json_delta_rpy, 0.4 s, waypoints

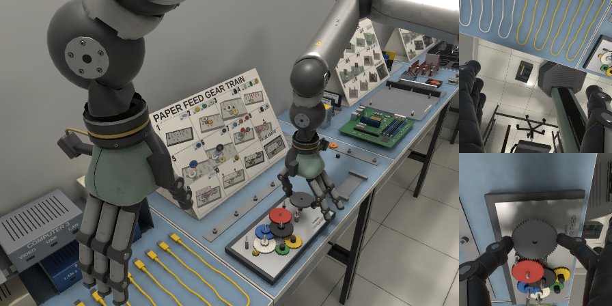R 415 -96 866, -2 1 -100, -98 19 2, 52, tips 0 -37 145, 23 91 138, 0 33 146, -23 82 143. L 474 341 1120, 0 0 -100, 0 -100 0, 126, tips 0 76 145, 23 -74 147, 0 -74 147, -23 -74 147. Base. Camera 233 533 1426, 44 -71 -55, -87 -49 -5

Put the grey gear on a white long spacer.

{"right": {"position": {"x": 0.3, "y": -0.7, "z": -3.8}, "grip": 0.30, "thumb": {"thumb_x": 0.0, "thumb_y": 5.8, "thumb_z": -0.9}, "index": {"index_x": 0.0, "index_y": -0.1, "index_z": 0.1}, "middle": {"middle_x": 0.0, "middle_y": -9.0, "middle_z": -1.6}, "ring": {"ring_x": 0.0, "ring_y": -0.1, "ring_z": 0.1}}, "left": {"position": {"x": 0.0, "y": -0.1, "z": 0.0}}, "base": {"forward": 0.0, "left": -0.1, "turn_left": 0.0}}
